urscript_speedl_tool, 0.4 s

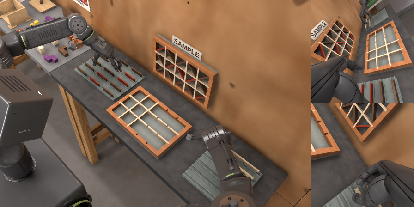R 204 934 570, -1 100 -3, 40 4 92, 17, tips 13 24 105, 20 54 105, 5 54 105, -9 33 55, -17 33 50. L -191 852 886, 0 100 0, -97 0 26, 81, tips 13 11 103, 20 -89 104, 6 -90 105, -8 -33 56, -18 -33 50. Base. Camera 995, 0 78 63, 100 0 0

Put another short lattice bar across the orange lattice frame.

speedl(in_tool([-0.153, -0.018, 0.021, -0.05, 0.02, 0.61]), a=5) # right
rq_move(201) # right
set_thumb([0.000, 0.000, 0.000]) # right
set_index([0.000, 0.000, 0.000]) # right
set_middle([0.000, 0.000, 0.000]) # right
set_ring([0.000, 0.000, 0.000]) # right
set_little([0.000, 0.000, 0.000]) # right
speedl(in_tool([0.000, 0.000, 0.000, 0.00, 0.00, 0.00]), a=5) # left
rq_move(0) # left
set_thumb([0.000, 0.000, 0.000]) # left
set_index([0.000, 0.000, 0.000]) # left
set_middle([0.000, 0.000, 0.000]) # left
set_ring([0.000, 0.000, 0.000]) # left
set_little([0.000, 0.000, 0.000]) # left
set_base([0.000, 0.000, 0.000])
